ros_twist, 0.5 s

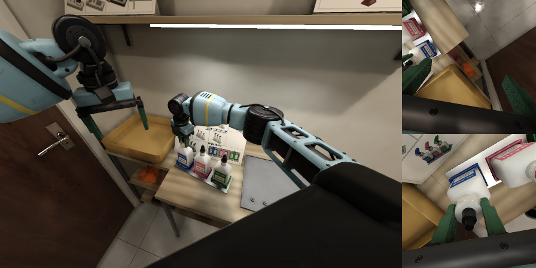R 588 -132 177, 0 0 -100, -92 -39 0, 36. L 467 61 404, 0 0 -100, 0 100 0, 110. Base. Camera 110 -31 639, 71 -29 -65, -37 -93 0

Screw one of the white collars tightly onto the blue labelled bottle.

right_twist: {linear: {x: 0.000, y: -0.002, z: -0.001}, angular: {x: -0.02, y: 0.01, z: -2.05}}
right_gripper: {position: 0.001}
left_twist: {linear: {x: 0.000, y: 0.000, z: 0.000}, angular: {x: 0.00, y: 0.00, z: 0.00}}
left_gripper: {position: 0.110}
cmd_vel: {linear: {x: 0.000, y: 0.000}, angular: {z: 0.000}}
